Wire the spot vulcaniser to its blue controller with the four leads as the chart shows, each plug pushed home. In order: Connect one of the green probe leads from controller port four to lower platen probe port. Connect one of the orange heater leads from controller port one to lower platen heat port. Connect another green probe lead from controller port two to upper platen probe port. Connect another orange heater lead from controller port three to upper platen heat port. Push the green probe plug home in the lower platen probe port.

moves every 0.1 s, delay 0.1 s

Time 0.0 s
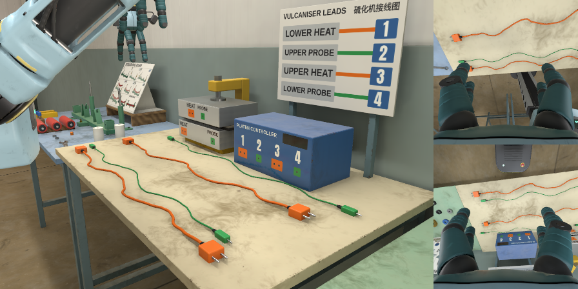C516 R464488433500600500450501587112t519434631i519566631m481566631r481434631e479469367 L434506530500600499550500414112t519566631i519434631m481434631r481566631e366486535

R499500499 L499499499
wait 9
B504503502
B513509506
R500500500 B526518512
B538526517
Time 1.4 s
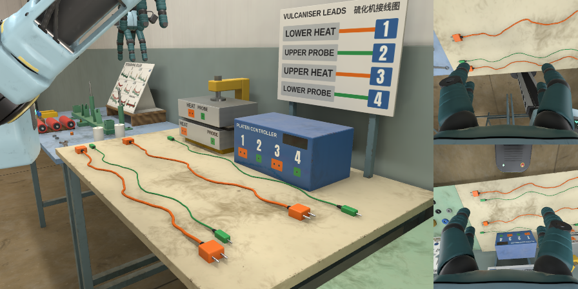C516 R464487433500600500450500587112t519434631i519566631m481566631r481434631e481469370 L434506531500600499551500414112t519566631i519434631m481434631r481566631e367486537

B545531521
B547533522
B545532521
B538527518
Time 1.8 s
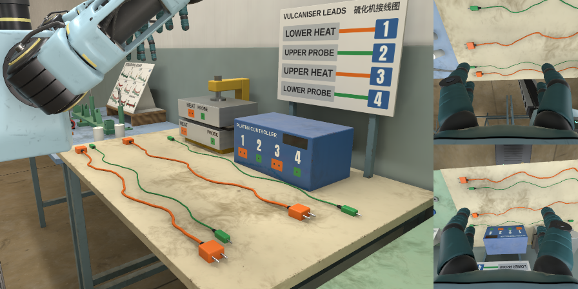C516 R473488460500600499445501583112t519434631i519566631m481566631r481434631e492469394 L437507555499600499556499417112t519566631i519434631m481434631r481566631e369486555

B527518513
L498497493 B513509506
hold
hold
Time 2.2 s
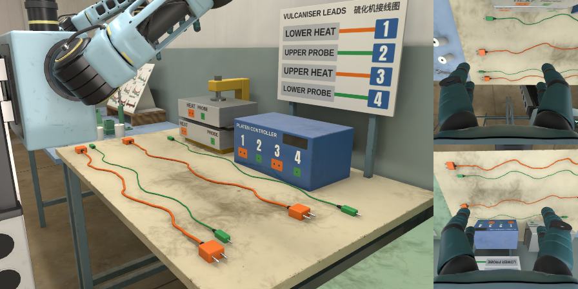C516 R476488477500600499442501581112t519434631i519566631m481566631r481434631e498469411 L437507571500600499559499419112t519566631i519434631m481434631r481566631e369486567

hold
hold
hold
hold
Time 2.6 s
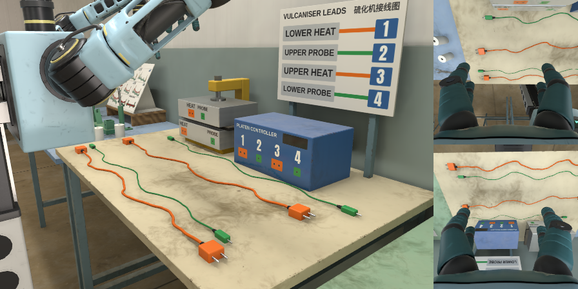C516 R476487474500600500442500581112t519434631i519566631m481566631r481434631e498469411 L437506569500600499559500419112t519566631i519434631m481434631r481566631e369486567

hold
hold
R499499497
hold
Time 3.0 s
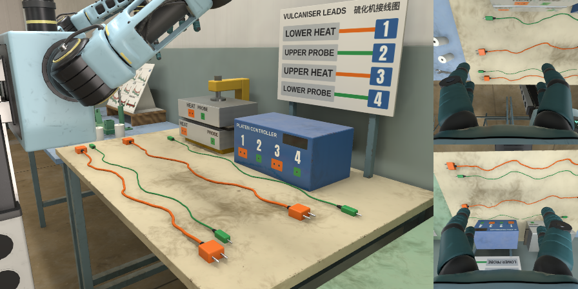C516 R476488475500600500442501581112t519434631i519566631m481566631r481434631e498469411 L437506569500600499559499419112t519566631i519434631m481434631r481566631e369486567

hold
R501500498500501500500 L499500500500501500500
R503500495500502500500t500501500i500499500m500499500r500501500e499498494 L498499500500502500500t500499500i500501500m500501500r500499500
R508501493500504499500t500504501i500493502m500493502r500507502e498497489 L497499502500503500500t500495501i500507502m500507502r500493502
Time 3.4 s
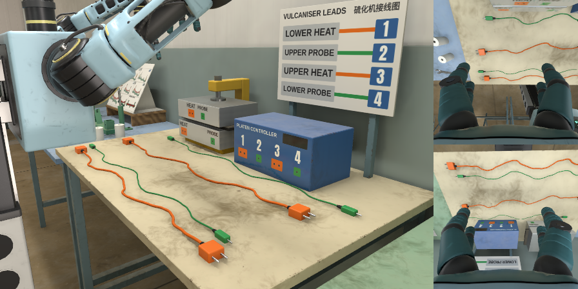C516 R476488475500600500442501581112t519434631i519566631m481566631r481434631e498469411 L437506569500600499559499419112t519566631i519434631m481434631r481566631e369486567

R513501491500506499500t500503500i500497500m500497500r500503500e498496485 L498499505500505500500t500497500i500503500m500503500r500497500
R519502489501509499500t500505501i500492502m500492502r500508502e497496481 L498499508500507500500t500496501i500507502m500507502r500493502
R523502487501511498500t500503499i500498499m500498499r500502499e496496478 L498500510500509500500t500498499i500501499m500501499r500499499
R528505485501513498500t500506501i500492502m500492502r500508502e494495474 L498501512501511500500t500495501i500506502m500506502r500494502e499499499
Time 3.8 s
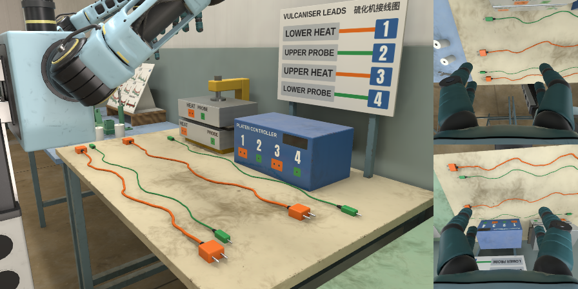C516 R479488473501600500446501584106t519438632i519561632m481561632r481439632e497468407 L436506571500600499555499416107t519562632i519439632m481439632r481561632e369486567

R531506483500515498500t500502499i500500498m500500498r500500498e495497474 L497501514501512500500t500497500i500501499m500501499r500499499
R536509481500517498500t500502500i500498500m500498500r500502500e499502475 L496502516501514500500t500496501i500506501m500506501r500494501
R539511479501519497500t500509502i500487502m500487502r500513502e500505475 L496503518500516500500t500490502i500515502m500515502r500485502
R541514479501520497500t500503500i500498499m500498499r500502499e502509476 L496504519500517500500t500498499i500501499m500501499r500499499e498500500
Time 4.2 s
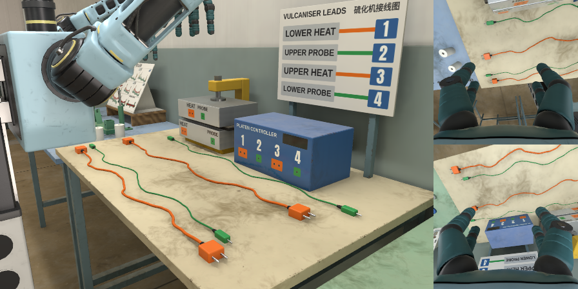C516 R487489470502600500458501591098t519442632i519557632m481557632r481443632e496467400 L436507575499600499546500411100t519558632i519442632m481442632r481558632e368486567

R542517479500521497500t500502499i500500498m500500498r500500498e503511478 L496506520500517500500t500500498i500499498m500499498r500501498e497499499
R542518479500520497500t500500499i500502498m500502498r500498498e504513480 L496507519501518500500t500501498i500496497m500496497r500504497e497499499
R542520479500520497500t500502499i500498499m500498499r500502499 L497508518501518500500t500497499i500500498m500500498r500500498
R542521480500520497500t500504500i500496500m500496500r500504500 L498509518501518500500t500496500i500503499m500503499r500497499
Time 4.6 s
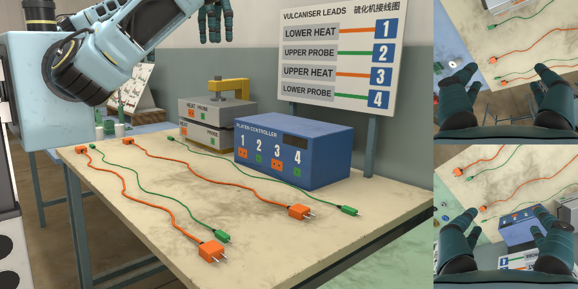C516 R502495463505600500480501598090t519447632i519553631m481553631r481447631e497470392 L435508582499600499527499404092t519554631i519446632m481446632r481554632e367486567

R541522482500520497500i500496500m500496500r500504500 L499510518500517500500t500495501i500507501m500507501r500493501
R541524483500519497500t500504500i500496500m500496500r500504500 L500511518500517500500t500486501i500521501m500521501r500479501
R540525484500519497500t500504500i500496500m500496500r500504500 L501512518500517500500t500495500i500505500m500505500r500495500
R539526484500518498500t500504500i500496500m500496500r500504500 L501514517501518499500t500501499i500499499m500499499r500501499
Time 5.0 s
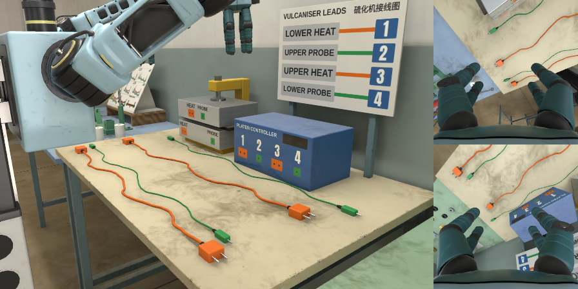C516 R515501457507600499501501600082t519451631i519549631m481549631r481451631e499475388 L435512587499600499509499400076t519547632i519454632m481454632r481546632e367488567

R538527484500518498500t500504500i500496500m500496500r500504500 L501515516501518499500t500496499i500505499m500505499r500495499
R537528485500518498500t500504500i500496500m500496500r500504500e504511493 L501516516501518500500t500498500i500501500m500501500r500499500
R537528485500518498500t500504500i500496500m500496500r500504500 L502515516500517500500t500495500i500508500m500508500r500492500
R536528485500518498500t500504500i500495500m500495500r500505500 L502515515500517500500t500499500i500501500m500501500r500499500
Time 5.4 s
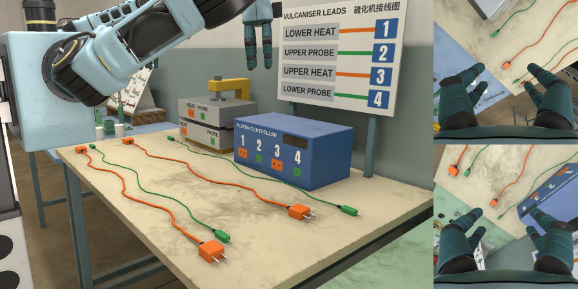C516 R525508453508600497517501598074t519455631i519545631m481545631r481455631e500479385 L435515592499600499492499400068t519542631i519459631m481459631r481541631e368489568

R535528486500517498500t500504500i500490500m500490500r500510500 L503515515500518500500t500493499i500510499m500510499r500490499
R534529487500517498500t500504500i500495500m500495500r500505500 L504516514501518500500t500496500i500502500m500502500r500498500
R533530488500516498500t500505500i500495500m500495500r500505500 L504516514501518500500t500494500i500509499m500509499r500491499
R532531488500516499500t500505500i500495500m500495500r500505500 L505518513501517499500i500501500m500501500r500499500
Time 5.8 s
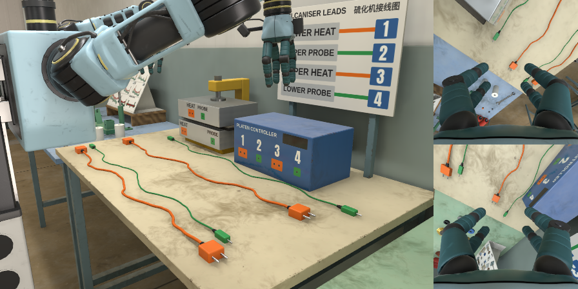C516 R538518449508600495537501593060t519461631i519537631m481537631r481463631e502483384 L436521598499600499472499404055t519537631i519465631m481465631r481535631e370491569

R531533489500516499500t500505500 L505519512500517499500t500494500i500510499m500510499r500490499
R532535489500516499500t500505500i500495500m500495500r500505500 L506520512500517500500t500496500i500502500m500502500r500498500
R532537490500515499500t500505500i500495500m500495500r500505500e506509508 L506522512500518500500t500494499i500509499m500509499r500491499
R531540491500515499500t500505500i500495500m500495500r500505500 L507525512501518500500t500496500i500501500m500501500r500499500
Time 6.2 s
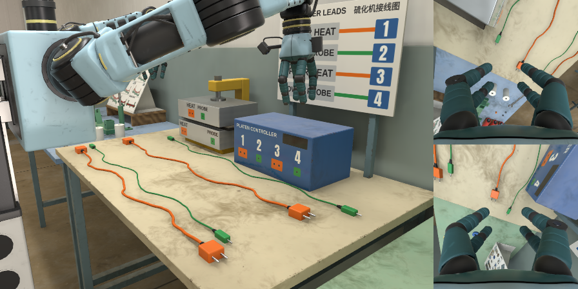C516 R548528445508600494553501585050t519467631i519533631m481533631r481467631e503486384 L438527602499600500455499411043t519531631i519472631m481472631r481529631e371493569

R529542492500514499500t500505500i500495500m500495500r500505500 L508530512501518500500t500495499i500508499m500508499r500492499e509506501
R526543493501513499500t500506499i500491498m500491498r500509498 L508533511501517500500t500498501i500500501m500500501r500500501
R524542494501512499500t500501500i500498500m500498500r500502500 L507536510500516499500t500496499i500507499m500507499r500493499
R522541494501511499500t500501500i500499500m500499500r500501500 L507535508500514499500t500500501i500498501m500498501r500502501
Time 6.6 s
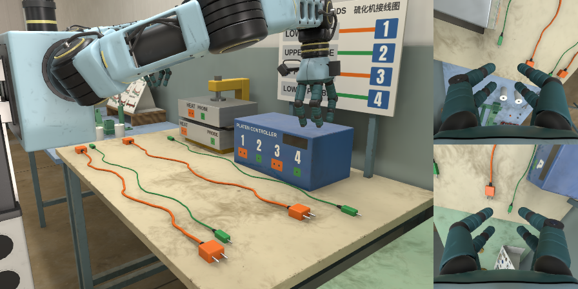C516 R557541443507599492565501576037t519473631i519527631m481527631r481473631e505489387 L441535606499600500439499421033t519526630i519476630m481476630r481524630e374495570

R521539495500510499500 L506535507500513499500
R518536495500509499500i500501500m500501500r500499500 L506533506500512500500i500496501m500496501r500504501
R515532495500508499500 L505530506501511500500
R512528495500507499500 L504527505501509500500
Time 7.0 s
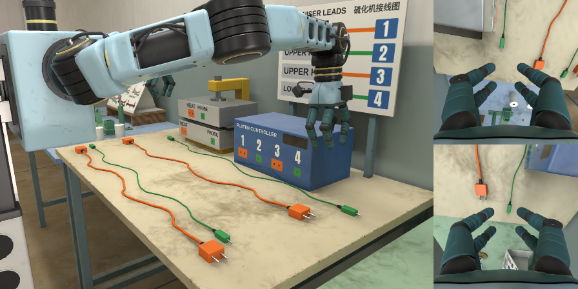C516 R564553441506599492573501568035t519474631i519526631m481526631r481474631e507494390 L443546608499600500428499431034t519526631i519475631m481475631r481525631e376498570

R509524495500506499500 L504524504501508499500
R508521496500505499500 L504520503500507499500
R506518497501504499500 L503516503500506499500
R505514499501503500500e502503509 L502512502
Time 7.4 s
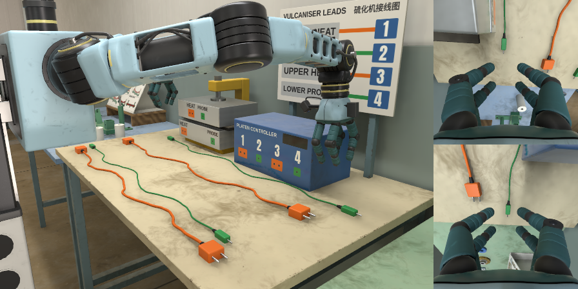C516 R568561440506599491578501563036t519474631i519526631m481526631r481474631e509497392 L445554610499600500422500438036t519526631i519474631m481474631r481526631e378501571

R503510499 L501509502500503500500
R501506500500502500500
hold
hold
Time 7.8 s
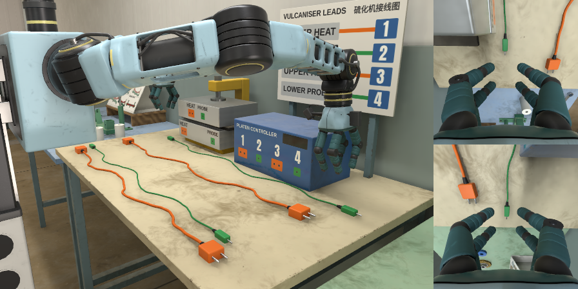C516 R569565440505599492580501560036t519474631i519526631m481526631r481474631e509498394 L446558611499600500419499441036t519526631i519474631m481474631r481526631e379502571

hold
R499499499
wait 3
R498499499
L499499498
hold
hold
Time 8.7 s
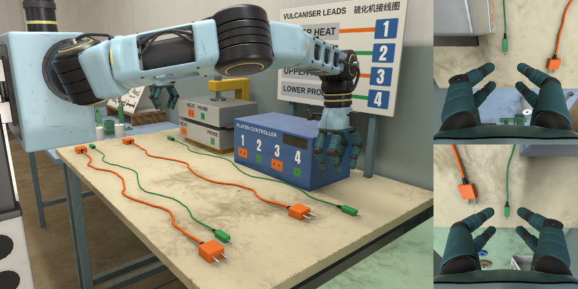C516 R569565440506599491580501560036t519474631i519526631m481526631r481474631e509498394 L446558611499600500419499441036t519526631i519474631m481474631r481526631e380503571

R499499499
L498499499
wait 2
R500502498501500500500 L499503499e502497499
R501505497502500501500t500501500i500499500m500499500r500501500 L500508498t500498500i500502500m500502500r500498500
R504512495504500502500t500504499i500494499m500494499r500506499 L501517499i500501500m500501500r500499500
R506517494505500503500t500501500i500499500m500499500r500501500 L502525499i500501500m500501500r500499500
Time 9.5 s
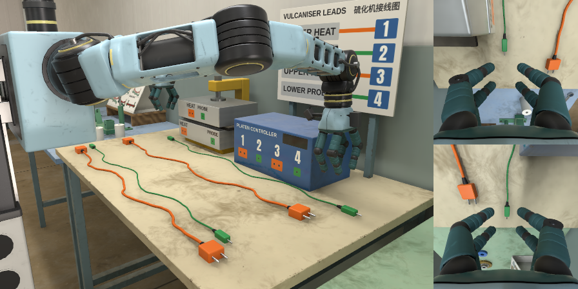C516 R569566440505600492580500560036t519474631i519526631m481526631r481474631e509498394 L446559611499600500419499441035t519526631i519474631m481474631r481526631e379502571

R506522494505501503500t500504499i500495499m500495499r500505499 L502531499t500495498i500507498m500507498r500493498
R505523494505501503500t500501500i500499500m500499500r500501500 L501534499t500499500i500501500m500501500r500499500
R503526495504501503500t500504499i500494499m500494499r500506499 L500534499t500496499i500506499m500506499r500494499
R502527496t500499500i500500501m500500501r500500501 L500534499t500501500i500499500m500499500r500501500
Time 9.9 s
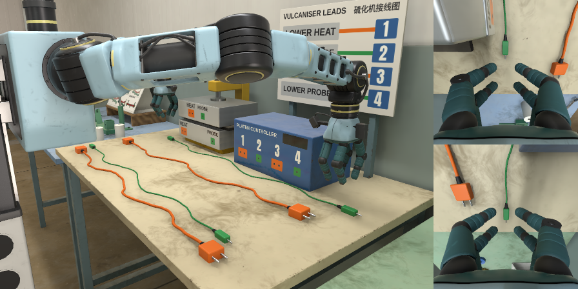C516 R571571438502600496580500559029t519477631i519523630m481523630r481477630e510501394 L446566611499600500419499441028t519522630i519478631m481478631r481522631e381505571

R501527497502500501500t500499501i500501501m500501501r500499501 L500534500i500499500m500499500r500501500
R501526497t500499501 L499534500t500501501i500498501r500502501
R500524498 L499532500
R499522498 L499529499
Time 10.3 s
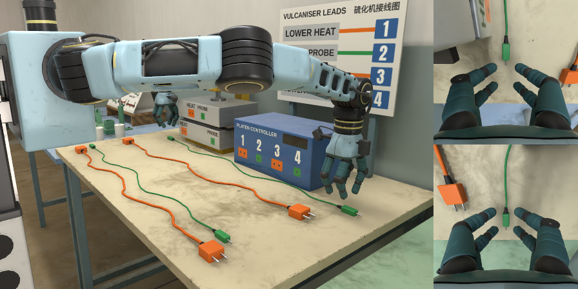C516 R572580437500600499581501559028t519477631i519522631m481522631r481478631e510506395 L447578611499600500419499441028t519522631i519478631m481478630r481522631e382509571

R498517499 L499523498
R499512500 L499516498
R499507500 L499509498
hold
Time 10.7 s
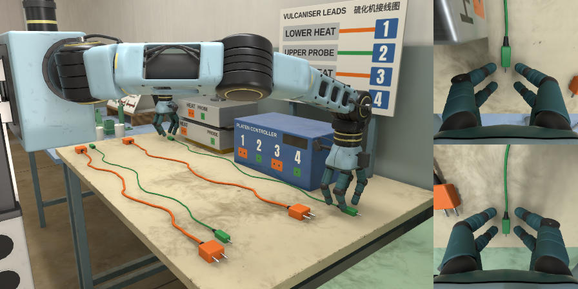C516 R572586437500600500581500559028t519478631i519522631m481522631r481478631e511509396 L447586611499600500419499441028t519522631i519477631m481478631r481523631e383512571

hold
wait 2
L499500499
R499500500 L499501499
hold
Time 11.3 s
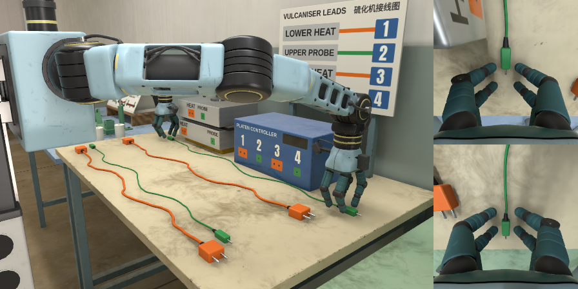C516 R572587437500600500581500559028t519478631i519522631m481522631r481478631e511509397 L447587610499600500419499441028t519522631i519477631m481478631r481523631e383513571

R499501500 L499501499
L499501499
R498501500 L498501498
R498501501 L498501498
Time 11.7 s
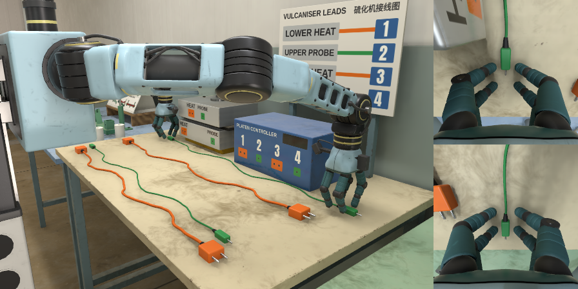C516 R572588437500600500581500559028t519478631i519522631m481522631r481478631e511509397 L447587610499600500419499441028t519522631i519477631m481478631r481523631e383513571

R498502500 L499501498
R499502500
R499502500 L500501499
R499502500 L500501499
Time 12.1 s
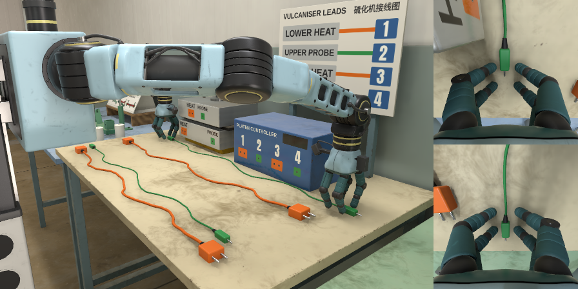C516 R572588438500600500581500559028t519478631i519522631m481522631r481478631e511510397 L447588610499600500419499441028t519522631i519477631m481478631r481523631e383513571

L500502499
R499501499
R499501499 L499501499
R499501499 L499501499
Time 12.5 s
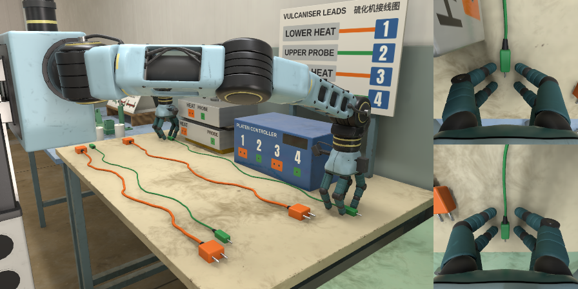C516 R572589438500600500581500559028t519478631i519522631m481522631r481478631e511510397 L447589610499600500419499441028t519522631i519477631m481478631r481523631e383513571

R499502499 L499501498
L499501498
hold
R499499500 L499499500
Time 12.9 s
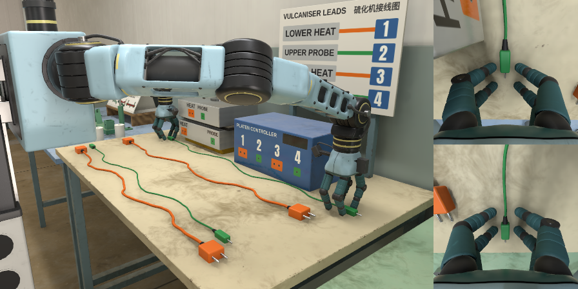C516 R572589438500600500581500559028t519478631i519522631m481522631r481478631e511510398 L447589610499600500419499441028t519522631i519477631m481478631r481522631e383514571

hold
hold
hold
hold
hold
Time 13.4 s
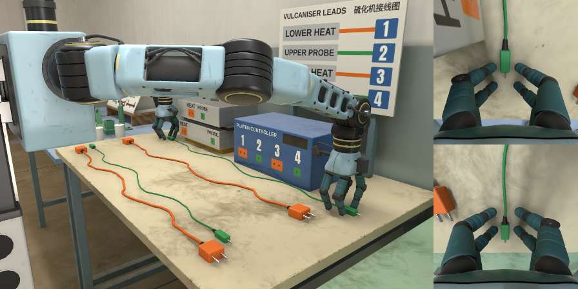C516 R572589438500600500581500559028t519478631i519522631m481522631r481478631e511510398 L447589610499600500419499441028t519522631i519478631m481478631r481522631e383514571

R499500498t500510500i500490500m500490500r500510500 L500500499t500490500i500510500m500508501r500490500
R499500497t500504499i500494498m500494498r500506498 L500500500t500489500i500511500m500511501r500489500
Rt500511496i500483494m500483494r500517494 Lt500494500i500506500r500494500
Rt500518492i500472486m500472486r500528486 Li500502500r500495500
Rt500522490i500469482m500468482r500532482 Lt500495498i500507497m500504498r500495498
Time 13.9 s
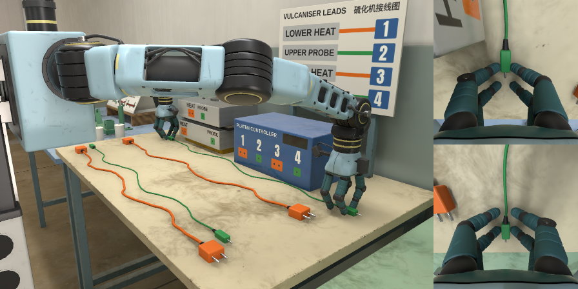C516 R572589437500600500581500559016t519484631i519516630m481516630r481484631e511510397 L447589610499600500419499441013t519514632i519484632m481485631r481515631e384514571

R499499499t500515493i500477487 Lt500490496i500514495m500510495r500488495
Lt500487494i500519492m500514492r500484492
Lt500489495i500517492m500510494r500489494
Rt500515492i500478486r500531482 Lt500489496i500517493m500508496r500492496
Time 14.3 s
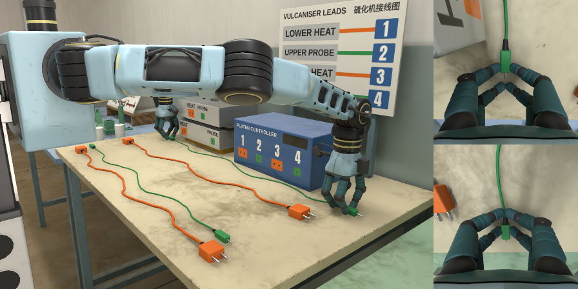C516 R572590437500600500581500559000t519491628i519506627m481513629r481487629e511510397 L447589610499600500419499441011t519513631i519486631m481494628r481506628e384514571

Li500518492r500492496
Rt500516492 Lt500488495i500520491m500510495r500490495
hold
Rm500469482 Lt500488495i500519492m500509496r500491496
